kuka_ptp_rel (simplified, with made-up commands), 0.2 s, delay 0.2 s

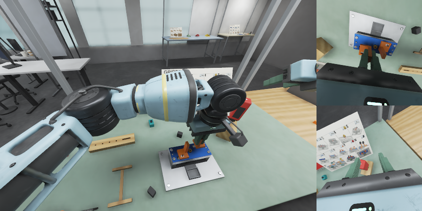R joints 141 79 -91 118 -108 78 -132, 523 -422 313, 71 -11 -70, -15 -99 0, 54. L joints 116 -12 -84 79 90 -97 -79, 402 -151 144, 1 2 -100, -18 98 1, 9. Torso joints 425. Base. Head 0 40. Camera 189 0 494, 76 0 -64, 0 -100 0

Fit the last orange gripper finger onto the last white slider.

L: PTP_REL {A1 -0.57, A2 0.17, A3 -0.16, A4 -0.10, A5 -0.12, A6 0.36, A7 -0.12}
L: GRIP(0.0)
